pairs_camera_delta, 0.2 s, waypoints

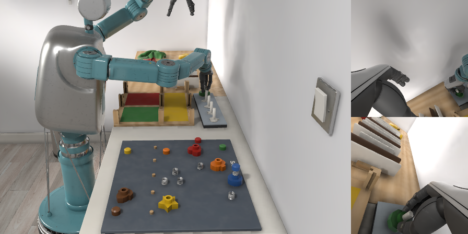R 147 -142 1777, -5 90 43, 48 -35 81, 16, tips 15 27 125, 21 60 126, 4 57 125. L 24 -499 1700, 0 91 41, -97 10 -23, 96, tips 15 12 123, 21 -106 124, 4 -106 125. Base. Camera 652, 0 -91 -41

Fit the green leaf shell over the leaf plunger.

R: position x=+0 y=+2 z=+1 rotation rx=+0.0 ry=+0.0 rz=+0.0 grip=-15 thumb thumb_x=+1 thumb_y=+8 thumb_z=-2 index index_x=+0 index_y=-8 index_z=-3 middle middle_x=+0 middle_y=-1 middle_z=+0 | L: position x=+0 y=+0 z=+0 | base forward=+0 left=+0 turn_left=+0.0
